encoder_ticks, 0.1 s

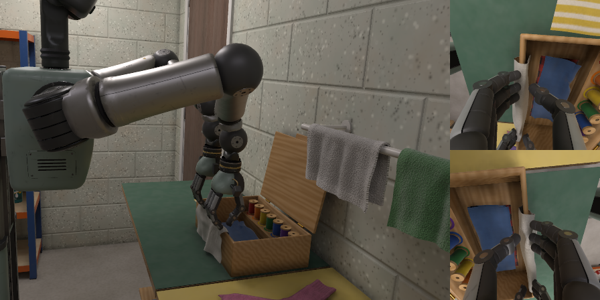R joints 112 21 -118 107 -64 16 -4, 483 -81 117, -4 3 -100, -100 2 4, 13, tips 0 -17 145, 23 17 146, 0 14 145, -23 17 146. L joints 114 20 -120 106 -62 18 -7, 488 82 118, -5 -2 -100, 100 -2 -4, 12, tips 0 16 145, 23 -16 146, 0 -14 146, -23 -16 147. Torso joints 724. Base. Camera 104 -1037 527, 35 91 -20, 94 -35 6
3323,2288,710,3268,1315,2236,2000,13,0,-17,145,23,17,146,0,14,145,-23,17,146,3343,2274,682,3257,1338,2254,1970,12,0,16,145,23,-16,146,0,-14,146,-23,-16,147,724,0,0,2048

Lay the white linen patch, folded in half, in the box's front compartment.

3324,2288,711,3273,1315,2224,2011,40,0,-29,145,23,26,146,0,28,147,-23,26,146,3343,2276,684,3263,1339,2247,1975,38,0,28,144,23,-26,147,0,-27,147,-23,-26,147,724,0,0,2048
